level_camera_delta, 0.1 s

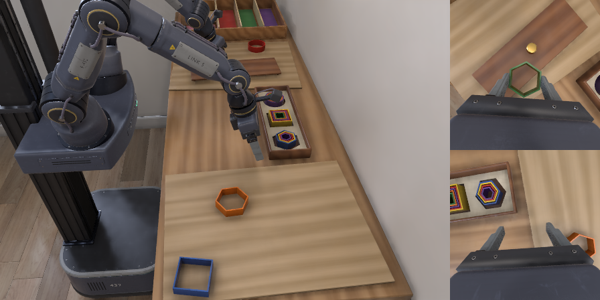R 82 665 757, 30 95 0, 1 0 -100, 89. L -35 661 1228, 27 91 33, 77 0 -64, 65. Base. Camera 750, -1 67 74, 100 1 0

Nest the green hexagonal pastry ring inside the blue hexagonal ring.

R480499451500502500500 L528501450500520500495 B500500500
